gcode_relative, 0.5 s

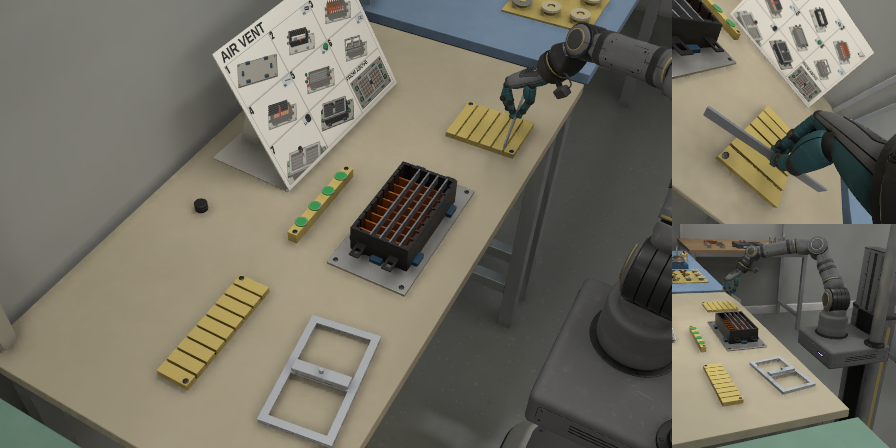R 424 -355 935, 0 0 -100, 100 -1 0, 0, tips 12 32 104, 19 43 106, 6 46 105. Base. Camera 76 924 1922, 36 -60 -71, -86 -50 -2

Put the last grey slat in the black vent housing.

G91 G1 X35.2 Y102.5 Z13.6 A-0.2 B-1.0 C-0.1 S0.5
